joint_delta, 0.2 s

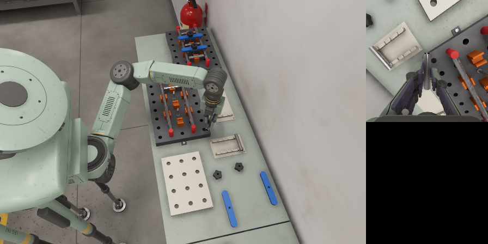R joints -68 110 75 97 68 101 -91, 695 129 106, 1 -1 -100, -84 55 -1, 15. Torso joints 582. Base. Camera 462 -431 1006, 11 54 -84, 98 -20 0

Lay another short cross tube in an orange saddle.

R434480461521503538695485
